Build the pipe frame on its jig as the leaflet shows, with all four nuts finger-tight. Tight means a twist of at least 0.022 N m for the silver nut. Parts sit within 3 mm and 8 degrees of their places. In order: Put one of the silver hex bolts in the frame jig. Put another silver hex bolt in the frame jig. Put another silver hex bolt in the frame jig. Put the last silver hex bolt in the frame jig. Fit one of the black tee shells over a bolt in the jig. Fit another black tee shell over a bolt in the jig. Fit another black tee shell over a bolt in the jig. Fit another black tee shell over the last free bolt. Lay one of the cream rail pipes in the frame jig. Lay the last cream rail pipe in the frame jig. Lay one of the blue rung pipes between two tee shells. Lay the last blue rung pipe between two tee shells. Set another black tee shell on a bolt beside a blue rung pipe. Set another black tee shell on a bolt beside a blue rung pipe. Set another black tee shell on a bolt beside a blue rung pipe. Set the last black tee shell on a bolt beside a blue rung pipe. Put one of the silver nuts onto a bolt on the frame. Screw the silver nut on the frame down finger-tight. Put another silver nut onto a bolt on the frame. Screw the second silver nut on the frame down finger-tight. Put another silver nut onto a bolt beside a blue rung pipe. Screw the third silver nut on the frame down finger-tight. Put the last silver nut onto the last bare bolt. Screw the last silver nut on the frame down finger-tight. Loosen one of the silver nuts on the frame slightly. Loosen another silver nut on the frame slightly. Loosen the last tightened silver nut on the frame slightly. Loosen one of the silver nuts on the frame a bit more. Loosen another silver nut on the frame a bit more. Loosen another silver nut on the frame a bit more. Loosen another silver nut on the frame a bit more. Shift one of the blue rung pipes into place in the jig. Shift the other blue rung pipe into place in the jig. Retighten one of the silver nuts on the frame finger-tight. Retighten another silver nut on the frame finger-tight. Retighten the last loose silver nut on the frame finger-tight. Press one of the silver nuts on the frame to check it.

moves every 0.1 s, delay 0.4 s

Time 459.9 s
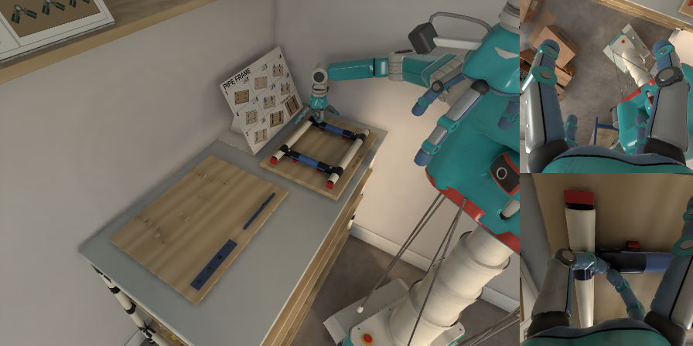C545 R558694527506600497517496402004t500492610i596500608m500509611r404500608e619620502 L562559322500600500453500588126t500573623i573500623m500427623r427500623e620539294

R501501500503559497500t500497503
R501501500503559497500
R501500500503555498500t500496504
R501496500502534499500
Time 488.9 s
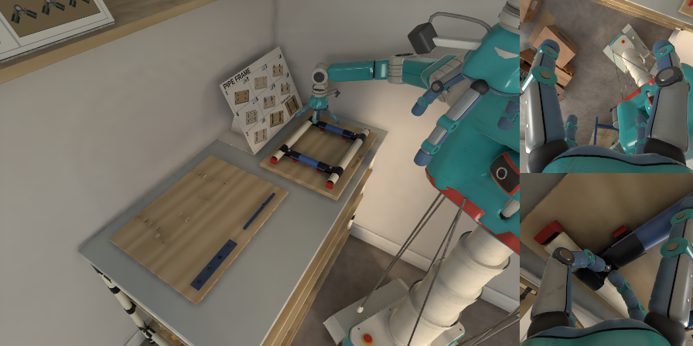C545 R558695527506600496461499408007t500490611i593500612m500511611r407500611e619622502 L562559322500600500453500588126t500573623i573500623m500427623r427500623e620539294

R500500500501529499500t500504496i501500499r499500499
R501499500502534499500t500506496m500492494r501500500
R501499500502532498500t500507496i498500501m500491494
R501499500501520499500i496500503m500490493r501500500
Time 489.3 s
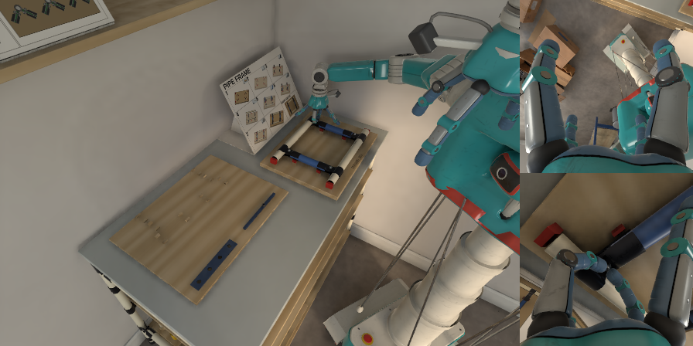C545 R558695527506600496449500414005t500491611i593500611m500510612r407500611e619623502 L562559322500600500453500588126t500573623i573500623m500427623r427500623e620539294

Rt500508495i495500504m500489493
Rt500509494i495500504m500488492r499500499
Ri495500504m500487491
Rt500507495i497500502m500489493r498500498
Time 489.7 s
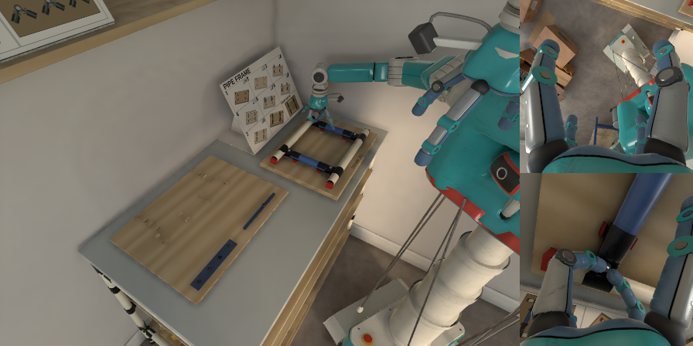C545 R558695527506600496418503443006t500491612i592500612m500510612r411500615e620625501 L562559322500600500453500588126t500573623i573500623m500427623r427500623e620539294

R500499500t500502498i501500499m500496498r499500499
R500498500t500499500i503500498m500501500r499500499
R500498500500501500500t500497500m500502500
Rt500496500m500504500
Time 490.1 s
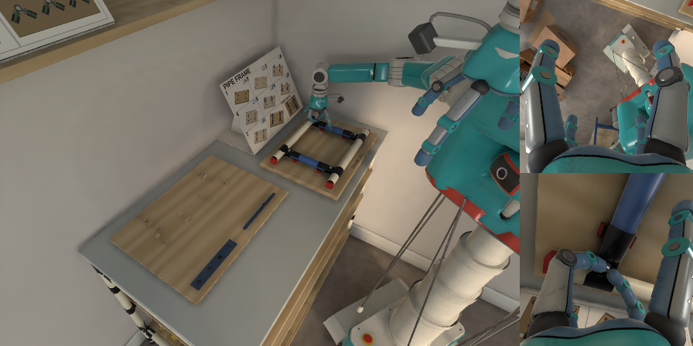C545 R558695527506600496417503444006t500491612i586500616m500510612r414500617e620625501 L562559322500600500453500588126t500573623i573500623m500427623r427500623e620539294

R500497500t500495500i502500498m500504500r494500496
Ri504500497r493500495
Rt500499499i505500496r490500492
Ri505500496m500501499r493500494
R500497501t500499499m500501499r494500495
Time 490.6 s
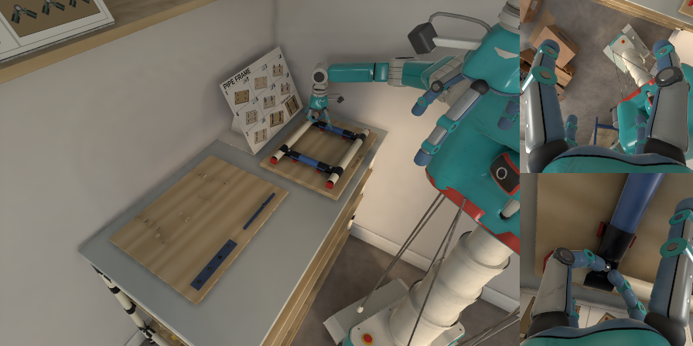C545 R558694527506600496417503445013t500487612i590500614m500513612r416500618e620625501 L562559322500600500453500588126t500573623i573500623m500427623r427500623e620539294

R500486500501500501500t500499500i502500498
R500475497502499503500r495500496
R494469485503495504500r494500495
R486470471502489504500i502500498r497500497
